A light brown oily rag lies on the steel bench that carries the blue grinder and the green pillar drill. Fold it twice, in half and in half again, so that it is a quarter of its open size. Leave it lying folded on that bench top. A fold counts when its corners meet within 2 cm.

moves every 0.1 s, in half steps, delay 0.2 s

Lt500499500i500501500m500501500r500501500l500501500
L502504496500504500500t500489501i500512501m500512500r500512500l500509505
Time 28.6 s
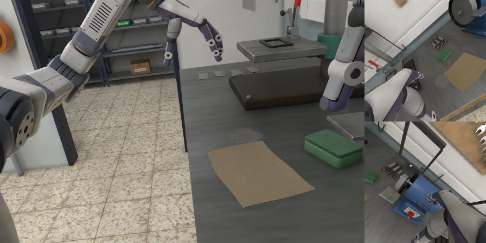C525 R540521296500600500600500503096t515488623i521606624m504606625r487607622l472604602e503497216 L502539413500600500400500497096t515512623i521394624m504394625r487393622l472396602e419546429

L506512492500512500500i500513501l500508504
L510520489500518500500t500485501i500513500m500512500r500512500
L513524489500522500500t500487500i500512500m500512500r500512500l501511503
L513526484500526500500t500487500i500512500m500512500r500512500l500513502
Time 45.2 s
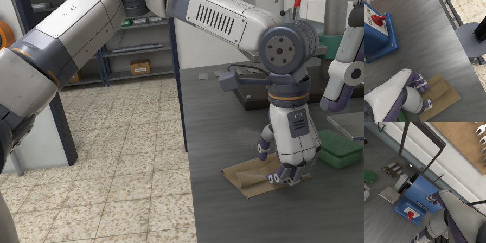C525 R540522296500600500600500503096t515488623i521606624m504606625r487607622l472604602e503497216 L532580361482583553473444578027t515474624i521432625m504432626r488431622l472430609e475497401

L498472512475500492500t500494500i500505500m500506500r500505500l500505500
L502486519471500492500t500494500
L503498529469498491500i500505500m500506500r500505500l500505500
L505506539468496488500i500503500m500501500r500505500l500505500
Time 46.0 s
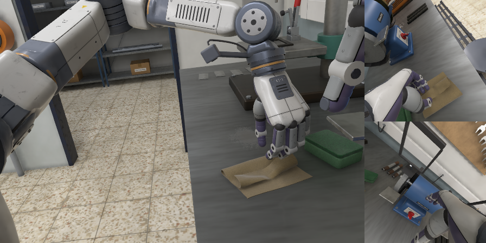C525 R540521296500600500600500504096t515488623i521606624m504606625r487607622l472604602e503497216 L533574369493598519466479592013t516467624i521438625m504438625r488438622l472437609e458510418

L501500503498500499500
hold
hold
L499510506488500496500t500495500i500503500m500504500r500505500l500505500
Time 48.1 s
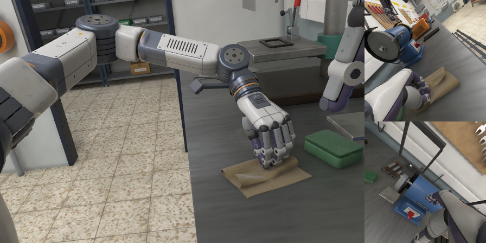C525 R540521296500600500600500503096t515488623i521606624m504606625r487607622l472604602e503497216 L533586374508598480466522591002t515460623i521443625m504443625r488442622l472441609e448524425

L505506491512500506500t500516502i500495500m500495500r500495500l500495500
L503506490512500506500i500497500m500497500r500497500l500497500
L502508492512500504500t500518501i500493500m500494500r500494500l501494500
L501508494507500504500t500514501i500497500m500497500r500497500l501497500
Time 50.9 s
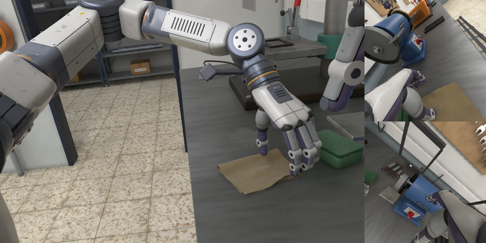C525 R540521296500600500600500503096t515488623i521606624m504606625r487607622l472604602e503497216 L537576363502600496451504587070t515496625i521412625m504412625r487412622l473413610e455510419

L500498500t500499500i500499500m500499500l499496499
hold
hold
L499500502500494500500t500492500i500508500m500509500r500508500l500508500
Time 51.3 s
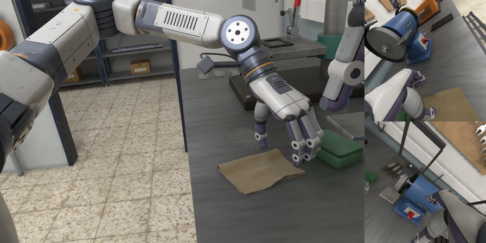C525 R540521296500600500600500503096t515488623i521606624m504606625r487607622l472604602e503497216 L537574363502600496446504584068t515495625i521412625m504412625r487412622l472409609e454508419

L497500501500486500500t500489500i500512500m500512500r500511500l500512500
L497500501500478500500t500490500i500511500m500512500r500511500l500511500
L496502500500474500500t500491500i500505500m500505500r500505500l500504500
L496502500500472500500t500497500i500504500m500504500r500504500l500503500
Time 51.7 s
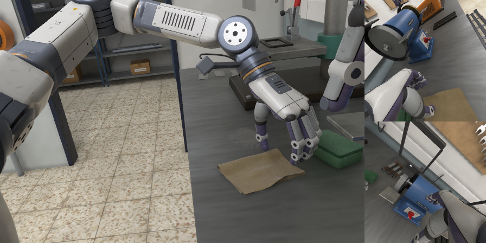C525 R540521296500600500600500503096t515488623i521606624m504606625r487607622l472604602e503497216 L537574363502600497439504579048t515485625i521423626m504423625r487422622l472421609e452507419

L496502500500472500500t500497500
L497500501502468501500t500498500i500503500
L497502501502466501500t501489498i500507499m500504499e496438469
L496502498502464501500t500499500i500501500m501500500
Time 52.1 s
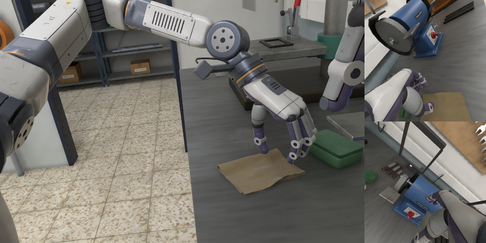C525 R540521296500600500600500503096t515488623i521606624m504606625r487607622l472604602e503497216 L536574363503600497424504565039t515481625i521427626m504426625r487425622l472424609e449501418

L494502499502462501500i500498500m500499500
L496500500500462500500e509410430
L495500502500462500500t500502500e515410418
L496502500500468500500e521420412
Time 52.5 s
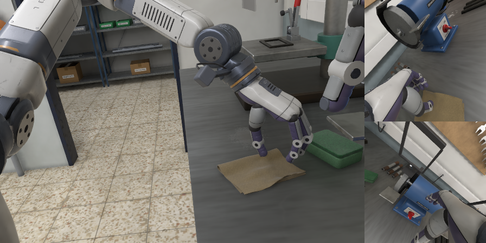C525 R540521296500600500600500503096t515488623i521606624m504606625r487607622l472604602e503497216 L535575364503600498409503541038t515479625i521427625m504426625r487426622l472424609e450485407

L496502500501472503500e519436420
L496502500501476503500e511466452
L496500500499474502500e502490488
L497502501500468500500
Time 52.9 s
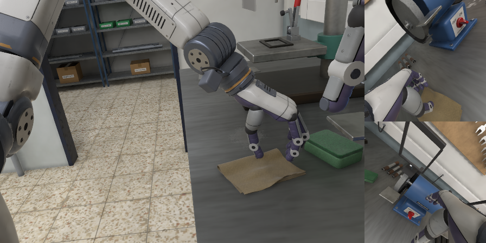C525 R540522296500600500600500503096t515488623i521606624m504606625r487607622l472604602e503497216 L534575363502600500403502523038t515480624i521426625m504426625r487426622l472424609e453472392

L499500502500462500500e491532543
L497500501500462500500e493540548
L497500501500464500500e499538540
L497502501501466498500e505530530
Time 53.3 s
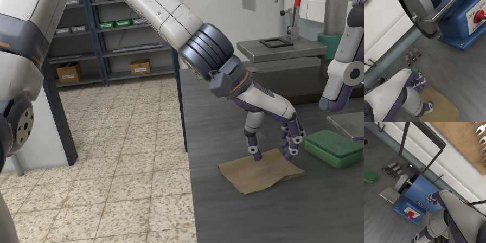C525 R540522296500600500600500503096t515488623i521606624m504606625r487607622l472604602e503497216 L534575364502600500400502501038t515480624i521426625m504426625r487426622l472424609e452477399

L497502501500468500500e509528522
L496502500500470500500e510526519
L496502500500474500500e511524517
L497502501500478500500e514524516
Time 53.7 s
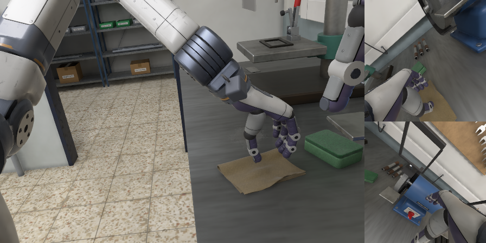C525 R540521296500600500600500503096t515488623i521606624m504606625r487607622l472604602e503497216 L533575364502600500402502479038t515480624i521426625m504426625r487426622l472424609e454483404

L499500502499480502500e512518511
L498500499499484502500
L498500499500490500500
hold
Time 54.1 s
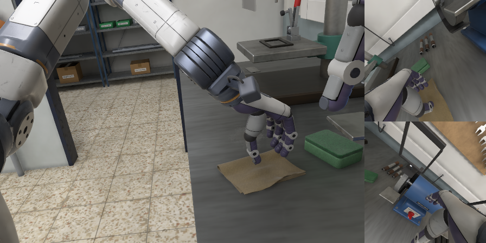C525 R540522296500600500600500504096t515488623i521606624m504606625r487607622l472604602e503497216 L533576364502600500406502465038t515480624i521426625m504426625r487426622l472424609e456486406

L500500500
hold
hold
L500510500
L499518502
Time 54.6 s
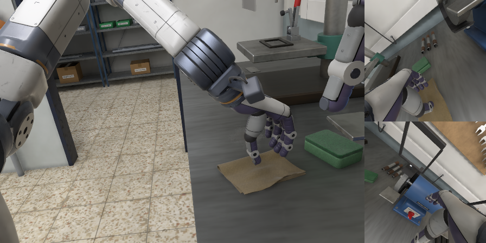C525 R540521296500600500600500503096t515488623i521606624m504606625r487607622l472604602e503497216 L532576364502600500407502463038t515480624i521426625m504426625r487426622l472424609e456486405

L501528503
L500532504
L500534504
L498532504
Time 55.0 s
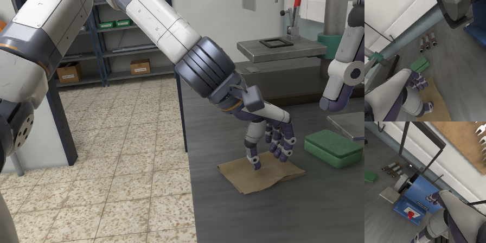C525 R540521296500600500600500503096t515488623i521606624m504606625r487607622l472604602e503497216 L533580364502600500407502464038t515480624i521426625m504426625r487426622l472424609e459488406

L499528502
L499520502
L502510501
L500504500
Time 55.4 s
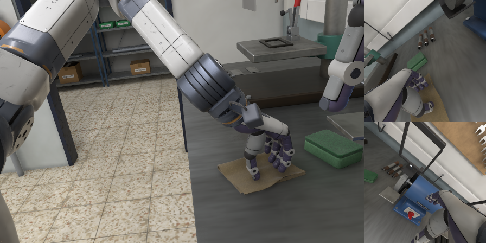C525 R540521296500600500600500503096t515488623i521606624m504606625r487607622l472604602e503497216 L532586365502600500407502464038t515480624i521426625m504426625r487426622l472424609e461491407

hold
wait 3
L501504503t500495500i500505500m500505500r500506500l500506500
hold
Li500505500m500505500r500506500l500505500
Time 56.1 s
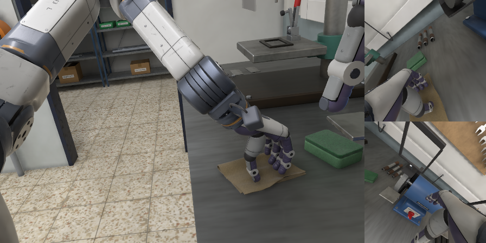C525 R540521296500600500600500503096t515488623i521606624m504606625r487607622l472604602e503497216 L532586365502600500407502464037t515479624i521427625m504427625r487427622l472425609e461491407

L500504500t500496500i500505500m500505500r500506500l500505500
Lt500496500i500505500m500505500r500506500l500505500
Lt501496500i500505500m500505500r500506500l500505500
Lt501496500i500505500m500505500r500506500l500505500
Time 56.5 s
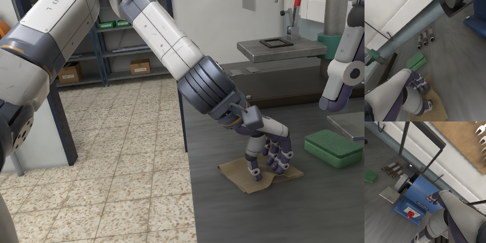C525 R540521296500600500600500503096t515488623i521606624m504606625r487607622l472604602e503497216 L532586365502600500407502464026t514475624i521433625m504433625r487434622l472432609e462491407

Lt501496500i500505500m500505500r500506500l500505500
Lt501496500i500505500m500505500r500506499l501505500
Lt500496500i500505500m500505500r500506499l501505500
Lt500495500i500505500m500505500r500506500l500505500
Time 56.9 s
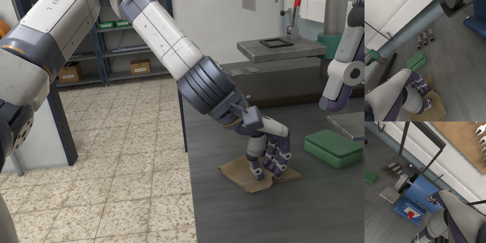C525 R540521296500600500600500503096t515488623i521606624m504606625r487607622l472604602e503497216 L532586365502600500407502464015t515470624i521440625m504440625r487443622l472439609e462491407

Lt500495500i500505500m500505500r500505500l500505500
Lt500495500i500506500m500505500r500505500l500505500
Lt500495500i500506500m500505500r500505500l500505500
Lt500494500i500506499m500505500l500505500
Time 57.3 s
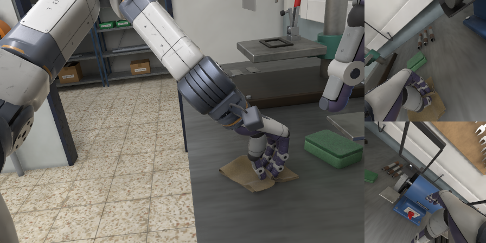C525 R540521296500600500600500503096t515488623i521606624m504606625r487607622l472604602e503497216 L533586365502600500407502464004t515465625i521447626m504446625r487449622l472445609e462491407

Lt500494500i500505499m500506500l500505500
Lt500495499i500503499m500503499
Lt501491498i499506498
Lt501487496i499508497m501503498
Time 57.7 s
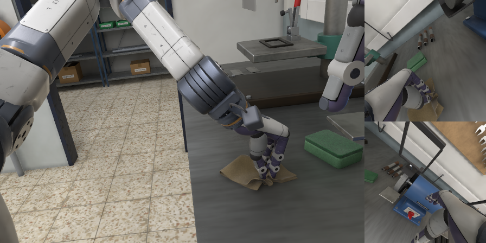C525 R540521296500600500600500503096t515488623i521606624m504606625r487607622l472604602e503497216 L533586365502600500407502464000t515463626i522450626m504450626r487453622l472451609e461491407

L499506502
hold
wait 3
L499496502500500504500
L497484501499500506500
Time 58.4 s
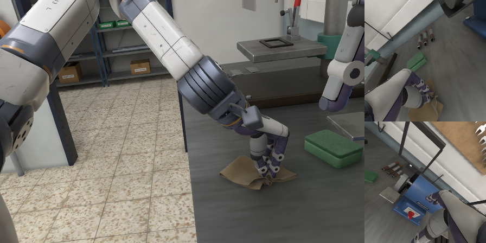C525 R540521296500600500600500503096t515488623i521606624m504606625r487607622l472604602e503497216 L532586365502600500407502464000t515463625i522450626m504450626r487453622l472452609e461491407

L496474498497500505500
L495466497496500507500
L495468497
L496474498499500506500e484496505
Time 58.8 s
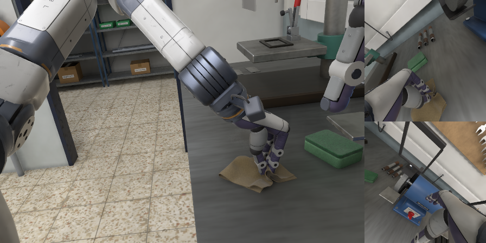C525 R540522296500600500600500503096t515488623i521606624m504606625r487607622l472604602e503497216 L531582365498600499407497463000t515462625i522450626m504450626r487453622l472452609e459488406

L498486499
hold
hold
hold
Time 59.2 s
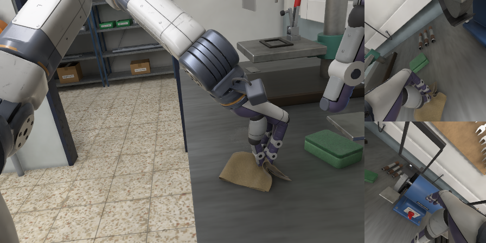C525 R540521296500600500600500503096t515488623i521606624m504606625r487607622l472604602e503497216 L531578365495600498407495463000t515462625i522450626m504450626r487453622l472452609e457488406

L491496495496504507500
L481492493494506515500
L474488493491506522500
L471486492491506527500
L468484488490508528500
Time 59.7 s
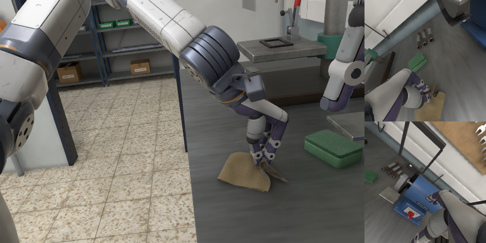C525 R540521296500600500600500503096t515488623i521606624m504606625r487607622l472604602e503497216 L528577364488599496407488466000t515462625i522450626m504450626r487453622l472452609e455487407

L468484488491508527500
L473488491493506523500
L480492492495506518500
L488496496
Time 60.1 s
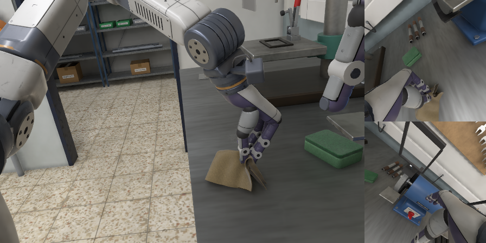C525 R540521296500600500600500503096t515488623i521606624m504606625r487607622l472604602e503497216 L521574361470595491409469472000t515462625i522450626m504450626r487453622l472452609e453488408

L496498498498502504500
L500498500499500502500
hold
hold
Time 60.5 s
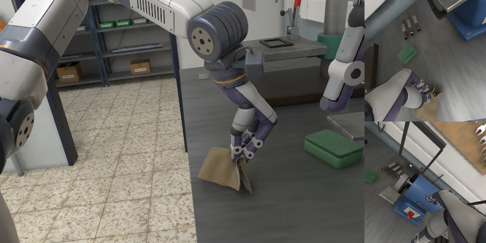C525 R540521296500600500600500503096t515488623i521606624m504606625r487607622l472604602e503497216 L519573360464593489411462475000t515462625i522450626m504450626r487453622l472452609e453488408

hold
hold
hold
L506504501497500510500
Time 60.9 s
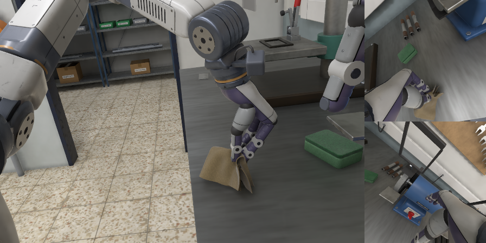C525 R540521296500600500600500503096t515488623i521606624m504606625r487607622l472604602e503497216 L519573360464593490411462475000t515462625i522450626m504450626r487453622l472452609e454488408

L513508505494500520500
L521510507492500528500
L523512507492500529500
L525514508491500531500
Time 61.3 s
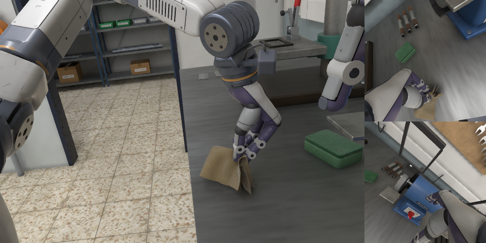C525 R540521296500600500600500503096t515488623i521606624m504606625r487607622l472604602e503497216 L521574361454588487416452476000t515462625i522450626m504450626r487453622l472452609e459490407

L525514508492500529500
L528516508492500528500
L530520507493500523500
L532522508494500520500
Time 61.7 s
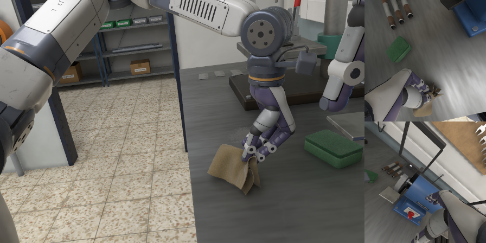C525 R540521296500600500600500503096t515488623i521606624m504606625r487607622l472604602e503497216 L525576362437575482428434479000t515462625i522450626m504450626r487453622l472452609e469494403

L531522509496500516500
L527518509497500510500
L525516508499500506500
L521512507498500504500
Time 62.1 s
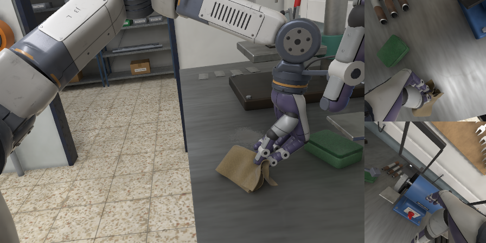C525 R540522296500600500600500503096t515488623i521606624m504606625r487607622l472604602e503497216 L531580364428567480436425482000t515462625i522450626m504450626r487453622l472452609e478499399

L520510506498500504500
L515510506
L513508505
hold
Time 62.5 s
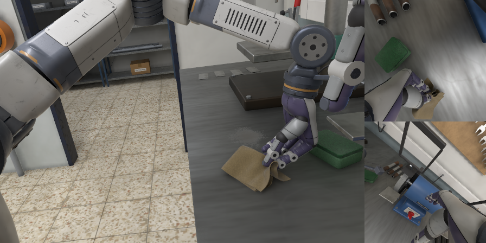C525 R540521296500600500600500503096t515488623i521606624m504606625r487607622l472604602e503497216 L535582365427564479438424483000t515462625i522450626m504450626r487453622l472452609e482502397

hold
hold
L489486499499500506500
L480472499497500510500
L472462497495500513500
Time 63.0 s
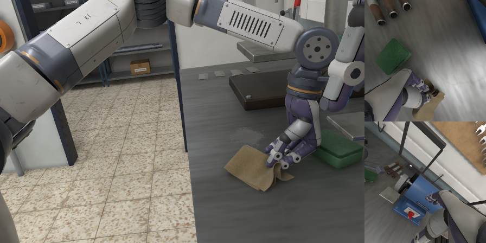C525 R540521296500600500600500503096t515488623i521606624m504606625r487607622l472604602e503497216 L536583365426564479438423483000t515462625i522450626m504450626r487453622l472452609e483502397

L467464499496500516500
L461470498494500520500
L457478496493500521500
L451486495493500521500
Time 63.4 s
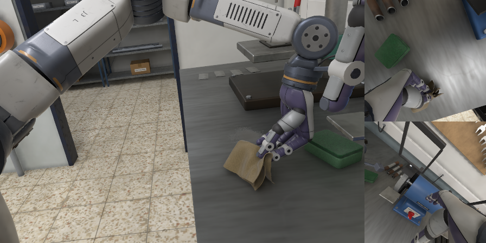C525 R540521296500600500600500503096t515488623i521606624m504606625r487607622l472604602e503497216 L530575365421556477446417484000t515462625i522450626m504450626r487453622l472452609e480500398

L448488496495500522500
L454490497494500520500
L464492495496500516500
L481496497497500510500
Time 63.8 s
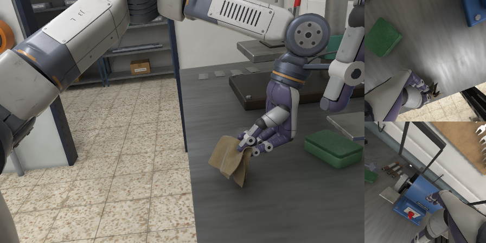C525 R540521296500600500600500503096t515488623i521606624m504606625r487607622l472604602e503497216 L519571364413542475460409488000t515462625i522450626m504450626r487453622l472452609e478500400

L494500499
hold
L500500500
hold
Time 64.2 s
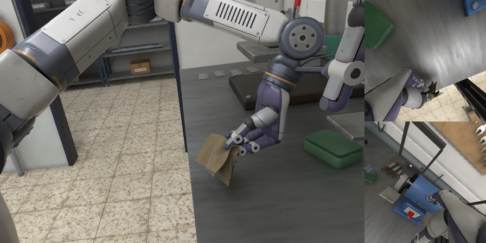C525 R540521296500600500600500503096t515488623i521606624m504606625r487607622l472604602e503497216 L516571364411538474464407489000t515462625i522450626m504450626r487453622l472452609e478500401

hold
hold
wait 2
L464500495501500498500
L429500488500500496500
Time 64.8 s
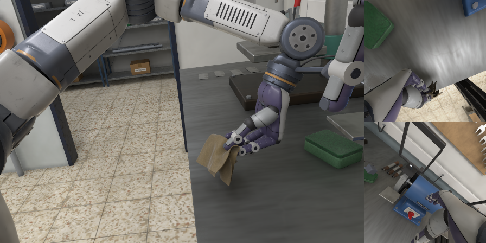C525 R540521296500600500600500503096t515488623i521606624m504606625r487607622l472604602e503497216 L516571364411538474464407489000t515462625i522450626m504450626r487453622l472452609e478500401

L405500487502500492500
L405500487502500492500
L421504488501500494500
L438508488502500496500
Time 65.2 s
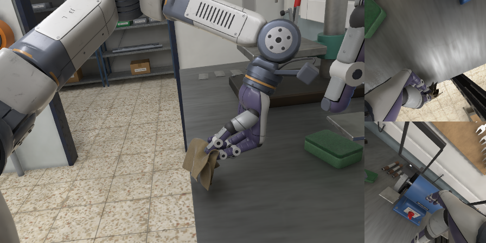C525 R540521296500600500600500504096t515488623i521606624m504606625r487607622l472604602e503497216 L502571362412541475460409489000t515462625i522450626m504450626r487453622l472452609e465498409

L456514493502500496500
L469516495503500495500
L483520498501500494500
L496524500501500494500
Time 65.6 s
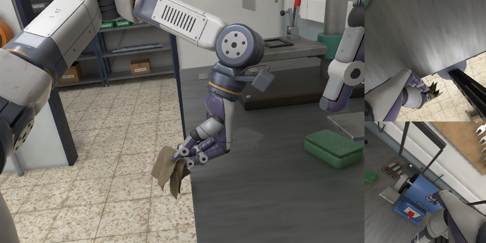C525 R540522296500600500600500503096t515488623i521606624m504606625r487607622l472604602e503497216 L491573360414544475457410488000t515462625i522450626m504450626r487453622l472452609e457499413

L504524500501500494500
L508522502503500495500
L516514504503500495500
L524508506503500495500
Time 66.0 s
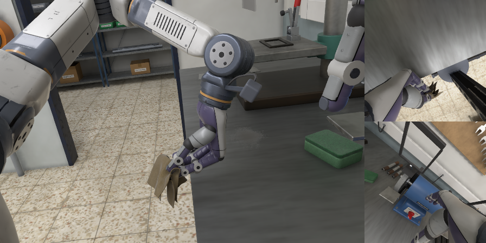C525 R540522296500600500600500503096t515488623i521606624m504606625r487607622l472604602e503497216 L490578360416548476453413487000t515462625i522450626m504450626r487453622l472452609e457500414

L535502507500500496500
L543502509500500496500
L549502510
L551502511502500496500
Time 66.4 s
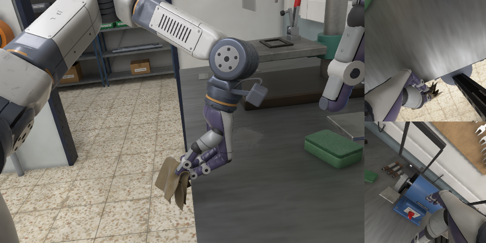C525 R540521296500600500600500503096t515488623i521606624m504606625r487607622l472604602e503497216 L495579361418551476451414486000t515462625i522450626m504450626r487453622l472452609e461499412

L550502512502500496500
L550502512501500494500
L549504514501500494500
L549504514502500492500
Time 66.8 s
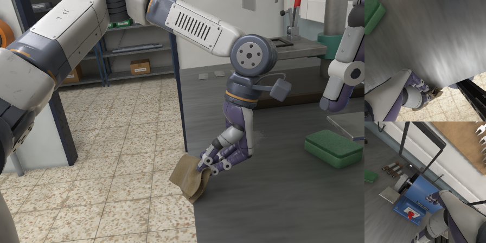C525 R540521296500600500600500503096t515488623i521606624m504606625r487607622l472604602e503497216 L505580363419553477449415485000t515462625i522450626m504450626r487453622l472452609e467499409

L549504514504500493500
L545504512504500493500
L542506510502500492500
L540506509502500492500
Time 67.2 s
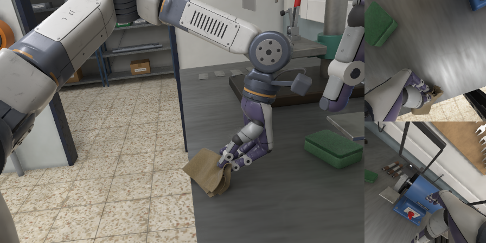C525 R540521296500600500600500503096t515488623i521606624m504606625r487607622l472604602e503497216 L515581366421558478445418484000t515462625i522450626m504450626r487453622l472452609e471500405

L539504511502500492500
L536504509502500492500
L530504507501498494500
L522504505503500495500
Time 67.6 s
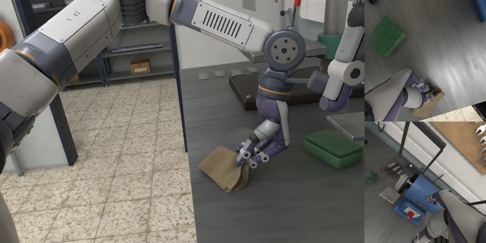C525 R540521296500600500600500503096t515488623i521606624m504606625r487607622l472604602e503497216 L524582368424562478441421483000t515462625i522450626m504450626r487453622l472452609e475501403

L512502502502500496500
hold
L500500500
hold
